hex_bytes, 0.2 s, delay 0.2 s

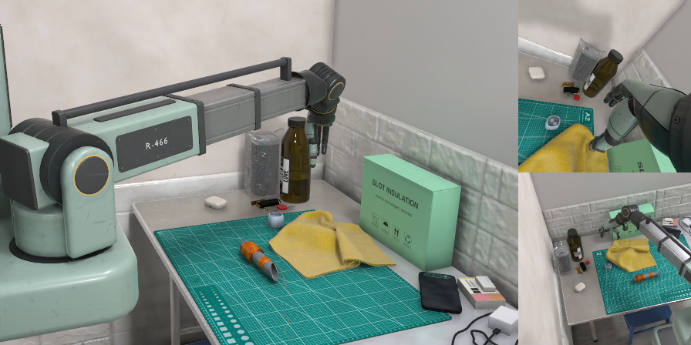R 142 466 1532, 0 100 0, 7 0 100, 80, tips 15 -1 124, 21 94 125, 4 94 126, -13 94 121. Camera 661, 1 32 95, 100 -2 0

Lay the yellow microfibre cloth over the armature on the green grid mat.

done
